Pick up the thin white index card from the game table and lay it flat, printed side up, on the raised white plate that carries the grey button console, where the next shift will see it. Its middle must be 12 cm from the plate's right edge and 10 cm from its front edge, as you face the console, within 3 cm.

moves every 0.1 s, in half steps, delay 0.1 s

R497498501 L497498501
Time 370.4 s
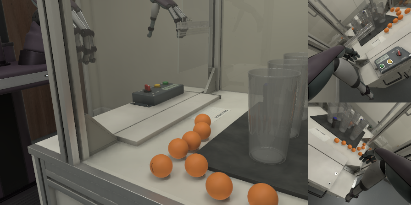C516 R452513405501600500580499440114t515476637i521609641m504609641r487610636l472611618e367415472 L509509507500600500420500560114t515524637i521391641m504391641r487390636l472389618e422412573

Rm500498500
Ri498500500m500476498r500488501l500497502
Ri496500500m501443479r501451491l498472508
Ri495500500m502433452r502429464l501433494
Ri496500500m502455446r504440438l505424460
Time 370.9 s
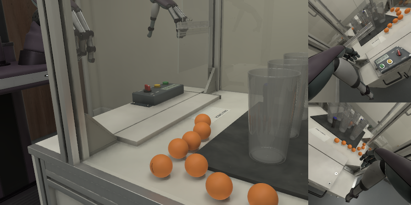C516 R452513405500600500580499440097t515476637i518609641m505566629r488576633l471593625e367415472 L509509507500600500420500560114t515524637i521391641m504391641r487390636l472389618e422412573

Rm502482463r503471451l507454439
Rl504487453
Rm500499495r500499492l502502483
Rr500501493l501501495
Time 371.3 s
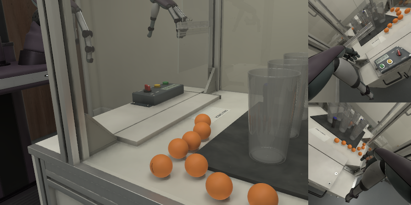C516 R452513405500600500580499440082t515475637i515609641m507535582r492531577l477531566e367415472 L509509507500600500420500560114t515524637i521391641m504391641r487390636l472389618e422412573

R497504501 L497502501
R497516501l500501497e501520498 L497516501e501518498
R497534501e501538498 L497534501e501538498
R497554501e503554499 L498554499e502554497
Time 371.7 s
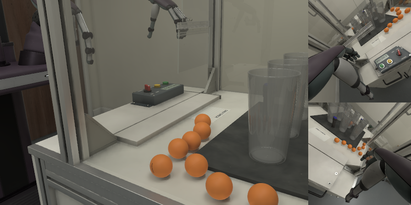C516 R452515405501600500580499440082t515475637i515609641m506535580r492533570l478532563e367415472 L509511507500600500420500560114t515524637i521391641m504391641r487390636l472389618e422412573

R498564499e506560499 L498564499e505558496
R498564499e506560499 L498562499e505558496
R497560501e504558498 L497558501e504556498
R497554501e501556498 L497554501e501556498
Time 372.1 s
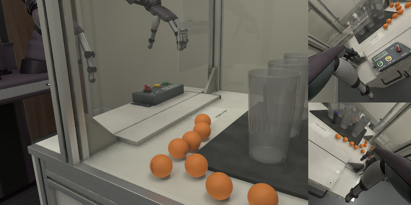C516 R452525405500600500580499440082t515475637i515609641m506535580r492533570l478532563e368424471 L509521507500600501420499560114t515524637i521391641m504391641r487390636l472389618e423421573

R497548501e498554499 L497548501e499554502
R499534502e496548499 L497534501e496550502
R499518502
hold
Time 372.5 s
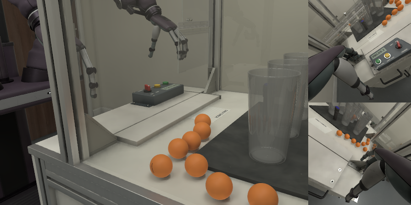C516 R452533405500600500580499440082t515475637i515609641m506535580r492533570l478532563e368433471 L509529507500600500420500560114t515524637i521391641m504391641r487390636l472389618e422430573

hold
hold
R515504510t500503501i500496500
R535508524498500496500t500505502i500494501m500500499
R560512541494498491500t500518505i500480502m500500496r500500497l500500497
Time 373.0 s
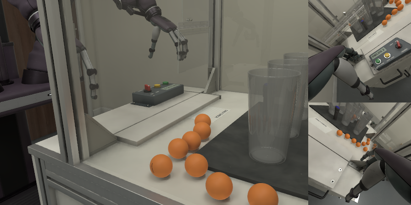C516 R452533405500600500580499440081t515476638i515609641m506535580r492533570l478532563e367435472 L509529507500600500420500560114t515524637i521391641m504391641r487390636l472389618e422432573

R576516552492498483500t500506502i500491500m500499500r500499500l500499500
R577518550493498471500t500504500i500493499m500500501l500500501
R570518543498496460500t500504498r500500502
R556518531500494454500t500508499i500497500
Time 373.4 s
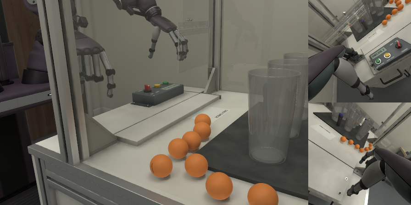C516 R464536413508600497580491440063t515486641i515595641m506535579r492532569l478531562e375438479 L509529507500600500420500560114t515524637i521391641m504391641r487390636l472389618e422432573

R546518524505494450500t500510500i500490500
R539520517508492450500t500503501i500494500l500500499
R535520512511492452500t500514501i500483498m500500497r500500497l500500497
R534518506515490452500t500508500i500495500m501500500r499500500l500500499
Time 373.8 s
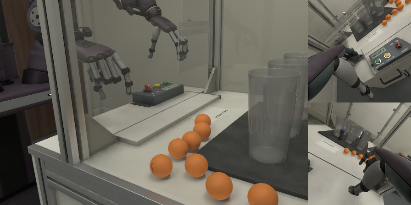C516 R475539417534594499577471443050t515496640i515587641m506535580r492532570l478532563e377440478 L509529507500600500420500560114t515524637i521391641m504391641r487390636l472389618e422432573

R537520506520488456500t500506499i500491500m500500501l500500501
R542520502527486460500t500505499i500496501r500500502
R550520500534486468500t500506499i500495500l500500501e510550396
R562518501540486477500t500508500i500495500e515558404
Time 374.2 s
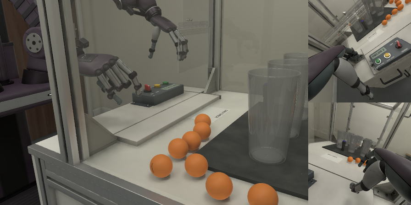C516 R482542419555583510572459444036t515505640i515576641m506535580r491532570l478532563e378444463 L509529507500600500420500560114t515524637i521391641m504391641r487390636l472389618e422432573

R574520502545490487500t499500500i500494499m500500499r500500499
R583518506548494501500t500512499i501482496m500500497r500500497l500500497
R594518508546498514500t500500499i500498500m500499500r500499500l500500499
R608516515538502526500t500501500m500500501r500500501l500500501
